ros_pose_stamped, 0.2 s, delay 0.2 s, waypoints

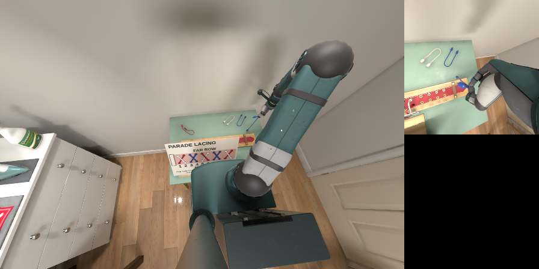R 448 -236 252, -33 44 -83, 53 -65 -55, 0, tips 16 40 107, 20 50 108, 7 45 63. Base. Head -6 63. Camera 4 167 965, 45 -4 -89, -10 -100 0
pose: {position: {x: 0.4481, y: -0.2355, z: 0.2515}, orientation: {x: -0.904, y: -0.317, z: 0.086, w: 0.275}}
gripper: {position: 0.0000}
thumb: {thumb_x: 0.0155, thumb_y: 0.0399, thumb_z: 0.1068}
index: {index_x: 0.0196, index_y: 0.0503, index_z: 0.1078}
middle: {middle_x: 0.0067, middle_y: 0.0453, middle_z: 0.0628}
base: {forward: 0.0000, left: 0.0000, turn_left: 0.000}
head: {pan: -0.098, tilt: 1.101}

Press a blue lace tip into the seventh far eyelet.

pose: {position: {x: 0.3306, y: -0.2039, z: 0.2515}, orientation: {x: -0.917, y: -0.054, z: 0.092, w: 0.384}}
gripper: {position: 0.0001}
thumb: {thumb_x: 0.0185, thumb_y: 0.0478, thumb_z: 0.1025}
index: {index_x: 0.0206, index_y: 0.0433, index_z: 0.1028}
middle: {middle_x: 0.0066, middle_y: 0.0454, middle_z: 0.0628}
base: {forward: 0.0000, left: 0.0000, turn_left: 0.001}
